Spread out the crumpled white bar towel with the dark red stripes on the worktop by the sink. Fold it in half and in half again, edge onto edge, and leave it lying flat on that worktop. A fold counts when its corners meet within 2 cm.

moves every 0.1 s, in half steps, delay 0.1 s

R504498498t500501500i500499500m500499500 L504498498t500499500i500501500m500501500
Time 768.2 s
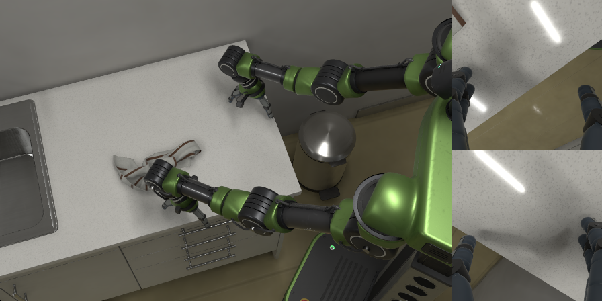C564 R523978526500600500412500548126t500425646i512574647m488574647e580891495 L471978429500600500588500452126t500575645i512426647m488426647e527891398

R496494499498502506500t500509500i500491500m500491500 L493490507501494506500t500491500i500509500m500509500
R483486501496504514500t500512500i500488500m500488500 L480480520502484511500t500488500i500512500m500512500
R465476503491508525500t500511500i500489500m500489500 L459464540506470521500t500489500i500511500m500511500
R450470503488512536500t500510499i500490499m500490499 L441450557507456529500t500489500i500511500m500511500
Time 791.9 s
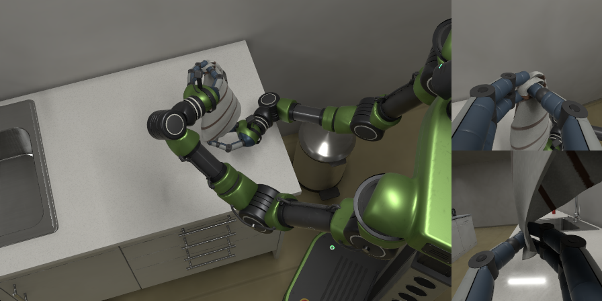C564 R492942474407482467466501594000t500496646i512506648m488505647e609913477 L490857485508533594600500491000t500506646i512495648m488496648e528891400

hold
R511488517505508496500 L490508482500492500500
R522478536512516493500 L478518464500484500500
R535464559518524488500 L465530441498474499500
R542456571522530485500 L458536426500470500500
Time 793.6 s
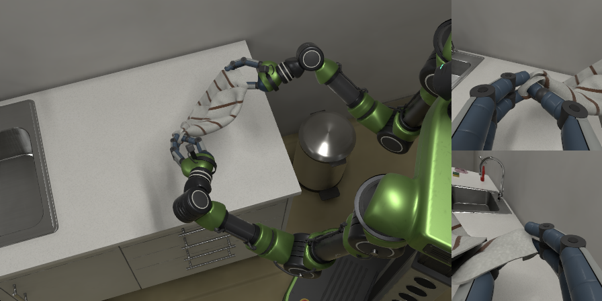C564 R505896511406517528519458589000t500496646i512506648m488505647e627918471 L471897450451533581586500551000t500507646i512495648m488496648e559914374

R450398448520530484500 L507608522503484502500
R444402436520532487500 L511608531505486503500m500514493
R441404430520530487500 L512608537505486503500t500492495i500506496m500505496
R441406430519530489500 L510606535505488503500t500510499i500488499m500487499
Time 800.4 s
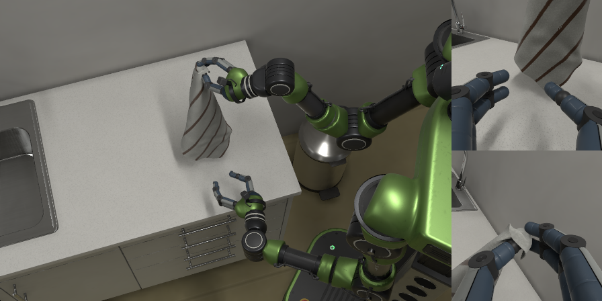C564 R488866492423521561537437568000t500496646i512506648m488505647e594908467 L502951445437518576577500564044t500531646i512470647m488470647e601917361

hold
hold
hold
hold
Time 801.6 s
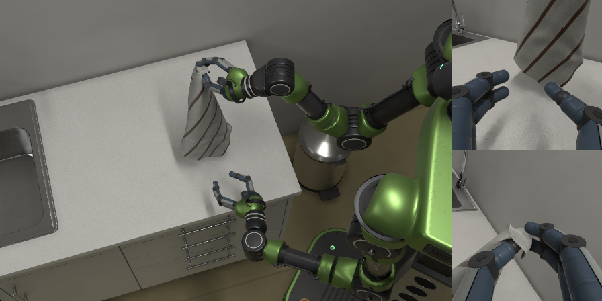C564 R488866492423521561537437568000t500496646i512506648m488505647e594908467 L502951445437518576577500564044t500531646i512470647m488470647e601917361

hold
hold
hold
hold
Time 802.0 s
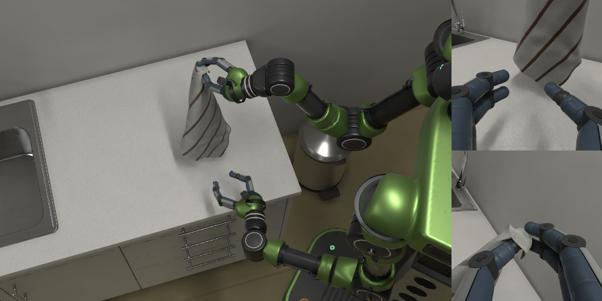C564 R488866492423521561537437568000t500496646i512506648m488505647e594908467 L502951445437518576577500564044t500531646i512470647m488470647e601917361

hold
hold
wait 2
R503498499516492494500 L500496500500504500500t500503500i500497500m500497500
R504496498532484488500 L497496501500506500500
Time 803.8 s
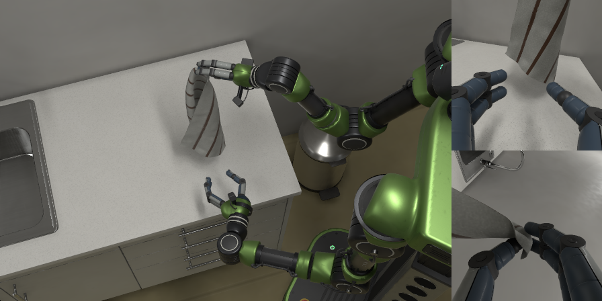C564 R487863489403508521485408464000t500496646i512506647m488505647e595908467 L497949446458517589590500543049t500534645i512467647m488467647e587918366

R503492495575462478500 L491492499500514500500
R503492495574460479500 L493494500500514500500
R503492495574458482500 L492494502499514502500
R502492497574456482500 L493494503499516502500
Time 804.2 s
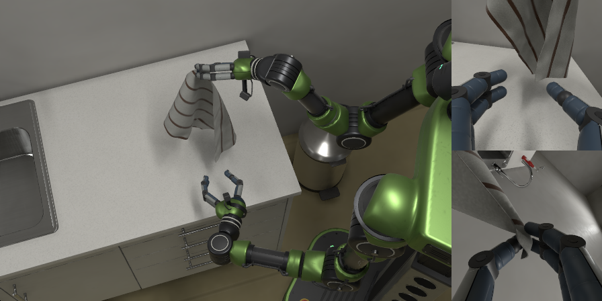C564 R487862487401516503487435426000t500496646i512506647m488505647e594908467 L496948446466517592594500535049t500534645i512467647m488467647e581918368

R502492497573456481500 L491494503500516500500
R501492496573456481500 L492494502500514500500
R501492496572454485500 L492494502500514500500
R501492496571452487500 L492494502500514500500
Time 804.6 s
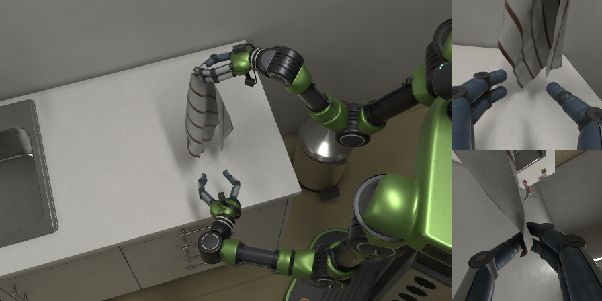C564 R486861486406531485508478403000t500496646i512506647m488505647e594907470 L494947446475517595597500525049t500534645i512467647m488467647e573918370

R502490497570450491500 L492492502500514500500
R501490496568446495500 L492494502500514500500
R501492496566444498500 L493494503500514500500
R499492497566442498500 L493494503500514500500
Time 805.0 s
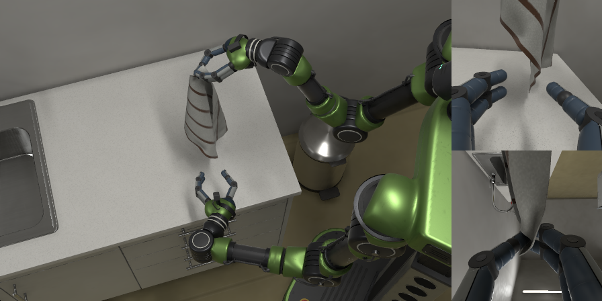C564 R486860485415544472538516409000t500496646i512506647m488505647e593906473 L492946447483517597599500517049t500534645i512467647m488467647e567916371

R501492498565442500500 L493494500500514500500
R501490496565444500500 L493494500499514502500
R501490496558450500500 L494494501500512500500
R501492496548458500500 L496494502500510500500
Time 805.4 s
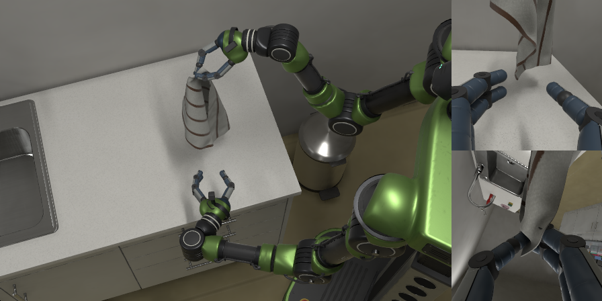C564 R486859484426557465564546438000t500497646i512506647m488505647e590904478 L491945447491517598600500509049t500534645i512467647m488467647e561915372

R502494497531472501500 L499496502
L500498500
hold
hold
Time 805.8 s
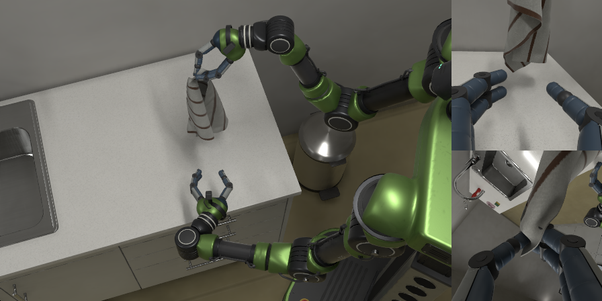C564 R485859484430561464570553453000t500497646i512506647m488505647e588902480 L490945447494517598600500506049t500534645i512467647m488467647e558914373

hold
hold
hold
hold
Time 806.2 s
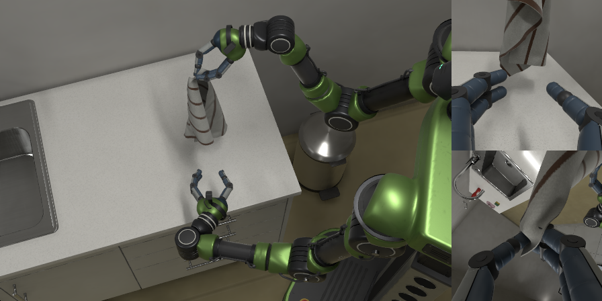C564 R486859484430561464570553453000t500497646i512506647m488505647e588902480 L490945447494517598600500506049t500534645i512467647m488467647e558914373

hold
hold
hold
hold
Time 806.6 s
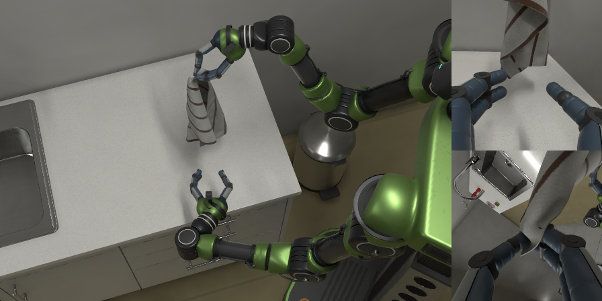C564 R486859484430561464570553453000t500497646i512506647m488505647e588902480 L490945447494517598600500506049t500534645i512467647m488467647e558914373

hold
hold
hold
hold
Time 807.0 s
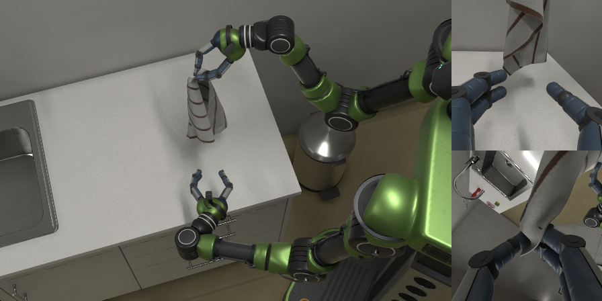C564 R486859484430561464570553453000t500497646i512506647m488505647e588902480 L490945447494517598600500506049t500534645i512467647m488467647e558914373

hold
hold
hold
hold
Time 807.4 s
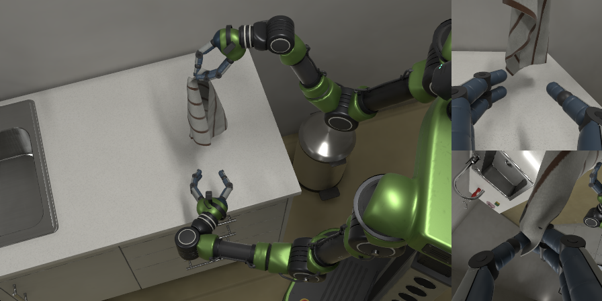C564 R486859484430561464570553453000t500497646i512506647m488505647e588902480 L490945447494517598600500506049t500534645i512467647m488467647e558914373

hold
hold
hold
hold
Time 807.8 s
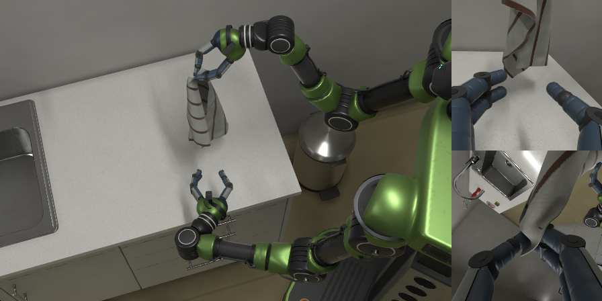C564 R486859484430561464570553453000t500497646i512506647m488505647e588902480 L490945447494517598600500506049t500534645i512467647m488467647e558914373

hold
hold
hold
hold
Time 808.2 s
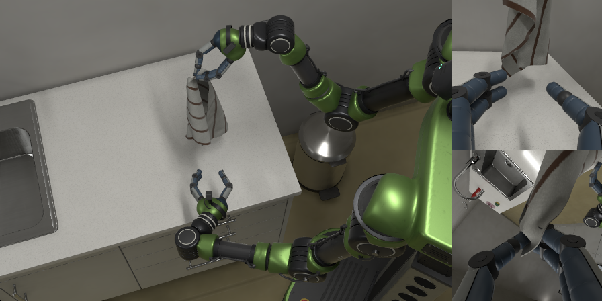C564 R486859484430561464570553453000t500497646i512506647m488505647e588902480 L490945447494517598600500506049t500534645i512467647m488467647e558914373

hold
hold
hold
hold
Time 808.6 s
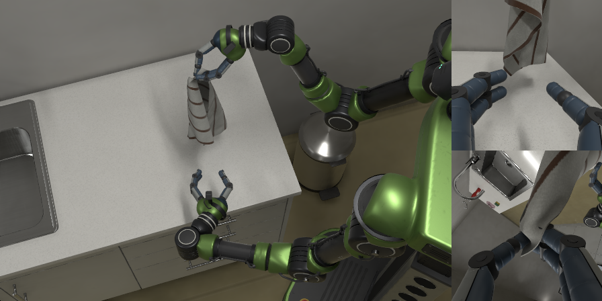C564 R486859484430561464570553453000t500497646i512506647m488505647e588902480 L490945447494517598600500506049t500534645i512467647m488467647e558914373

hold
hold
hold
hold
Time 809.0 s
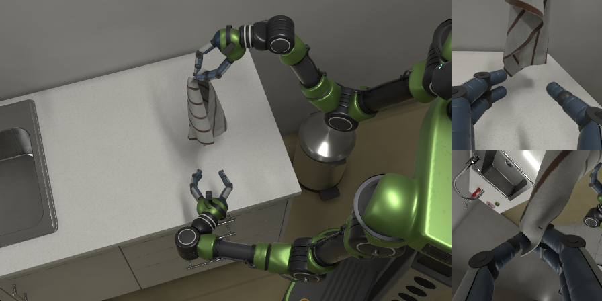C564 R486859484430561464570553453000t500497646i512506647m488505647e588902480 L490945447494517598600500506049t500534645i512467647m488467647e558914373

hold
hold
hold
hold
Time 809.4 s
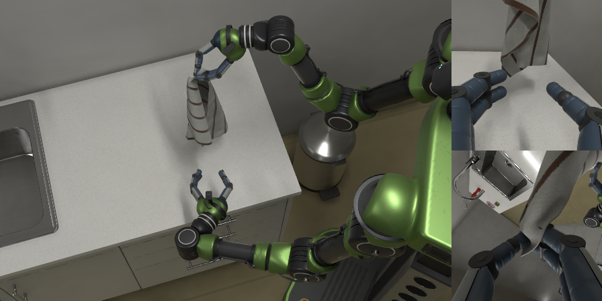C564 R486859484430561464570553453000t500497646i512506647m488505647e588902480 L490945447494517598600500506049t500534645i512467647m488467647e558914373

hold
hold
hold
hold
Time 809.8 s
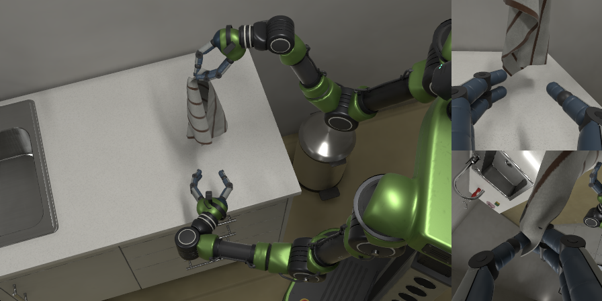C564 R486859484430561464570553453000t500497646i512506647m488505647e588902480 L490945447494517598600500506049t500534645i512467647m488467647e558914373

hold
hold
hold
R509490504501494498500 L507494512502502497500t500499500i500501500
R516482505501488498500 L511490527504504493500t500495499i500504499m500504499
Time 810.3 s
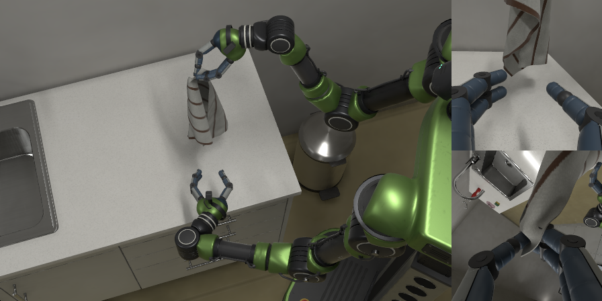C564 R486859484430561463571553453000t500497646i512506647m488505647e588902480 L491945447494517598600499506049t500534645i512467647m488467647e558914373

R525472509500480500500 L517486543509506489500t500497500i500503500m500503500
R528466512500476500500 L521482552512508486500t500496499i500503499m500504499
R532462514500472500500 L524480559513510484500t500491498i500507499m500507499
R532458514500472500500 L524480561513510484500t500498500i500501500m500501500
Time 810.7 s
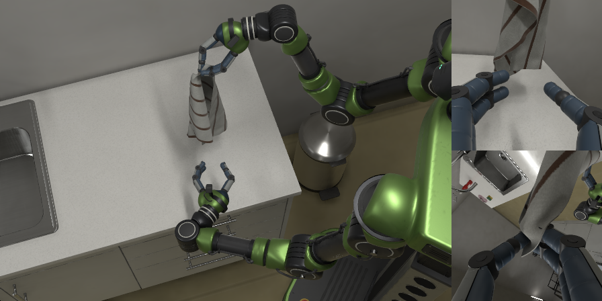C564 R489855485435562456576553461000t500497646i512506647m488505647e586900484 L493943454498512599600493502042t500530645i512471646m488471646e557914375

R532460514500472500500 L524480561513510484500t500502501
R530460513500472500500 L524480559513508484500
R527466510500474500500 L521482552512508486500
R523472508498480499500 L517486543510506488500
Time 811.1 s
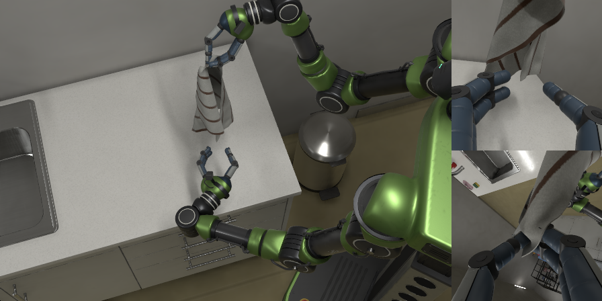C564 R494847488444562445581553476000t500497646i512506647m488505647e582895492 L497939466505504600598483495041t500530645i512472646m488472646e553912380

R517482504498488499500 L512490525
R509490501499494502500
hold
hold
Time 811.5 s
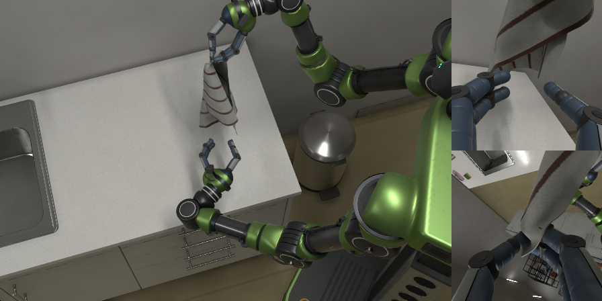C564 R496845488447561442583553480000t500497646i512506647m488505647e582893495 L498938469507501600598480493042t500530645i512472646m488472646e552911382

R504498498 L503498499500502500500
R503498499
hold
hold
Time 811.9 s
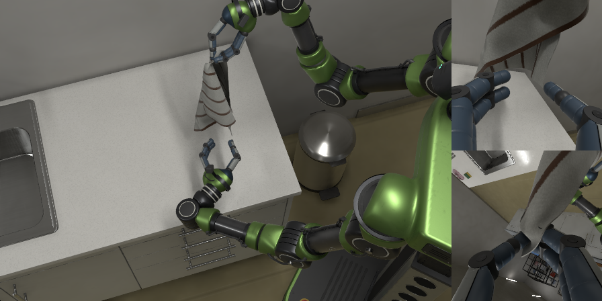C564 R496845488447561442582553480000t500497646i512506647m488505647e582893495 L498938469508501600598479492042t500530645i512472646m488472646e551911382

hold
hold
hold
hold
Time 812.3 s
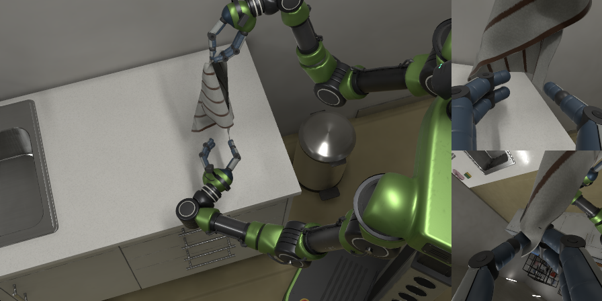C564 R496845488446561442582553480000t500497646i512506647m488505647e582893495 L498938469508501600598479492042t500530645i512472646m488472646e551911382

hold
hold
hold
hold
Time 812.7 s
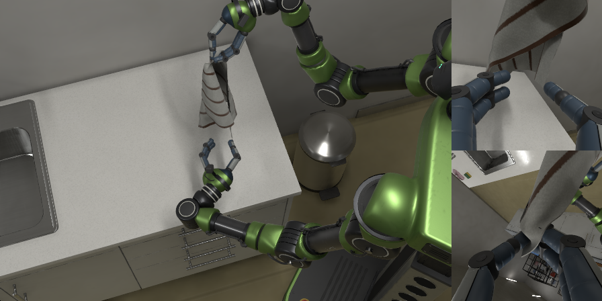C564 R496845488446561442582553480000t500497646i512506647m488505647e582893495 L498938469508501600598479492042t500530645i512472646m488472646e551911382

hold
hold
hold
hold
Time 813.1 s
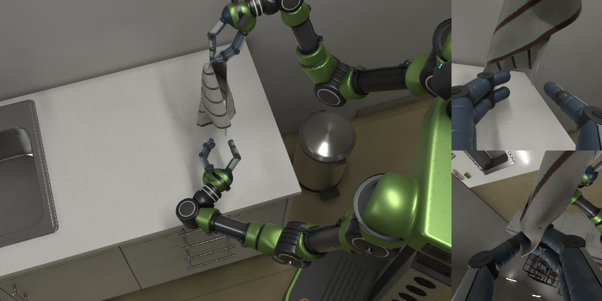C564 R496845488446561442582553480000t500497646i512506647m488505647e582893495 L498938469508501600598479492042t500530645i512472646m488472646e551911382

hold
hold
hold
hold
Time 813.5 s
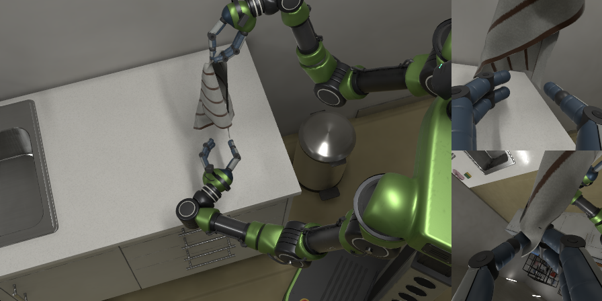C564 R496845488446561442582553480000t500497646i512506647m488505647e582893495 L498938469508501600598479492042t500530645i512472646m488472646e551911382

hold
hold
hold
hold
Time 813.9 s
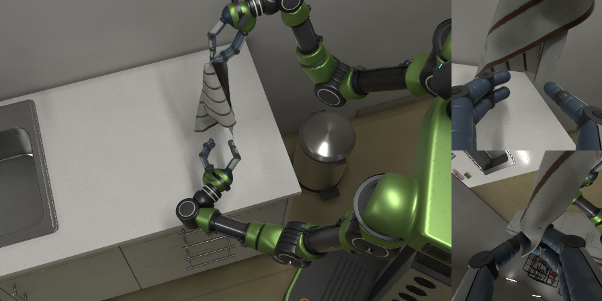C564 R496845488446561442582553480000t500497646i512506647m488505647e582893495 L498938469508501600598479492042t500530645i512472646m488472646e551911382

hold
hold
hold
hold
